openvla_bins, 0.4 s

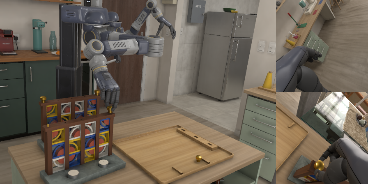R -109 57 1085, -7 95 29, 64 27 -72, 10, tips 15 29 124, 15 65 125, 7 44 63, -10 41 58, -21 39 53. L 188 -383 1904, -8 96 28, -99 -10 6, 96, tips 15 12 123, 21 -106 124, 4 -106 125, -13 -107 122, -28 -104 102. Base. Camera 604, 7 -96 -28

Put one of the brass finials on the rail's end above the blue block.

128 129 128 127 128 126 0 128 130 127 129 125 127 128 127 132 128 127 130 128 129 129 128 128 128 128 128 128 255 128 128 128 128 128 128 128 128 128 128 128 128 128 128 128 128 128 128
